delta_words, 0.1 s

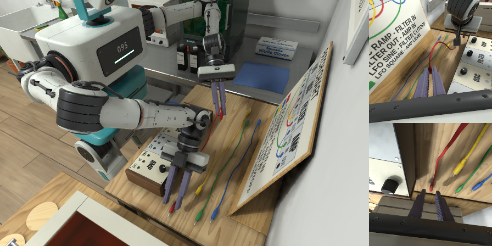R -62 621 316, -29 76 -57, 89 0 -45, 28. L 107 529 603, 7 64 -76, -99 0 -10, 10. Base. Camera 657, -3 69 72, 100 4 0

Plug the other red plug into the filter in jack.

R right 1 down 13 near 1 tipaway 0 L right 0 close 10
